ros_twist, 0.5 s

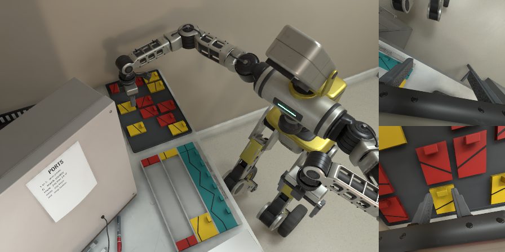R 357 -590 43, 1 0 -100, 33 95 0, 38. L 309 209 197, 0 0 -100, 0 100 0, 110. Base. Camera 872 309 1176, -42 -44 -80, -72 69 1

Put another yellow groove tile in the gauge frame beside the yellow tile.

right_twist: {linear: {x: 0.001, y: 0.001, z: -0.024}, angular: {x: 0.00, y: 0.00, z: -0.02}}
right_gripper: {position: 0.038}
left_twist: {linear: {x: 0.000, y: 0.000, z: 0.000}, angular: {x: 0.00, y: 0.00, z: 0.00}}
left_gripper: {position: 0.110}
cmd_vel: {linear: {x: 0.000, y: 0.000}, angular: {z: 0.000}}
